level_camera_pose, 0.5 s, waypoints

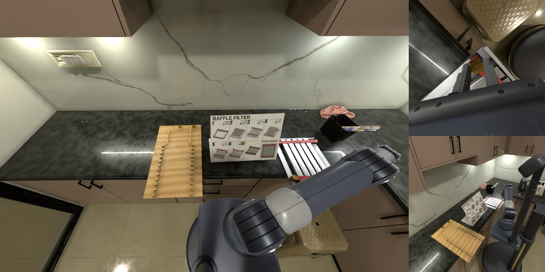R 766 732 301, 0 100 0, -40 0 -92, 26. Base. Head 0 52. Camera 787, 0 78 62, 100 0 0
R691683325500600500460500408026 B500500500 E500500

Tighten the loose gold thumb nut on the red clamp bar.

R692683325500600500418500443000
